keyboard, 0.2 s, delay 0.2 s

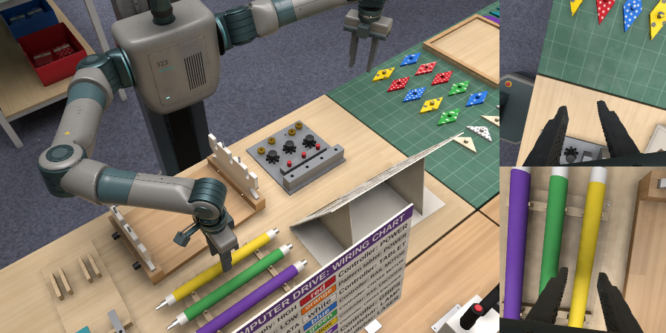R -129 974 526, 0 100 0, -57 0 82, 46. L 304 843 1122, 0 100 0, 86 0 -51, 45. Base. Camera 1902, -4 76 65, 100 6 0

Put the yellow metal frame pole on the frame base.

R> f16 w1 x2
